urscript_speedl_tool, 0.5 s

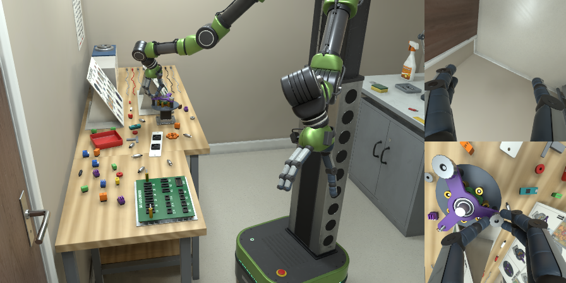R -293 702 2009, -6 100 -3, -81 -7 -59, 17, tips 0 -17 145, 12 16 146, -12 17 146. L 231 515 827, -15 88 -45, 87 33 35, 126, tips 0 75 145, 12 -74 147, -12 -74 147. Base. Camera 1654, 0 43 90, 100 -1 0

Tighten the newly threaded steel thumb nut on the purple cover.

speedl(in_tool([0.003, 0.000, 0.001, 0.01, -0.05, 0.86]), a=5) # right
rq_move(251) # right
set_thumb([0.000, 0.000, 0.000]) # right
set_index([0.000, 0.000, 0.000]) # right
set_middle([0.000, 0.000, 0.000]) # right
speedl(in_tool([0.000, 0.000, 0.000, 0.00, 0.00, 0.00]), a=5) # left
rq_move(0) # left
set_thumb([0.000, 0.000, 0.000]) # left
set_index([0.000, 0.000, 0.000]) # left
set_middle([0.000, 0.000, 0.000]) # left
set_base([0.000, 0.000, 0.000])
